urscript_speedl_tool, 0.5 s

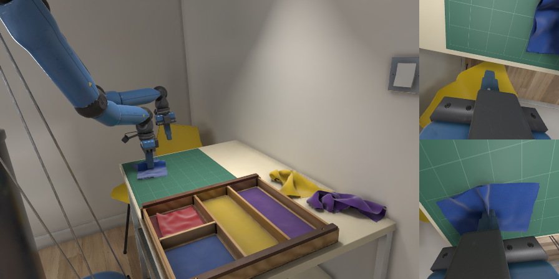R -293 472 1159, 0 100 0, 38 0 -93, 3. L -232 415 1372, 11 99 -8, -91 7 -40, 0. Base. Camera 1286, -2 31 95, 100 7 0

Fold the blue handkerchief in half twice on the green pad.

speedl(in_tool([-0.004, 0.003, -0.050, 0.00, -0.01, -0.01]), a=5) # right
rq_move(255) # right
speedl(in_tool([0.000, 0.000, 0.000, 0.00, 0.00, 0.00]), a=5) # left
rq_move(255) # left
set_base([0.000, 0.000, 0.000])
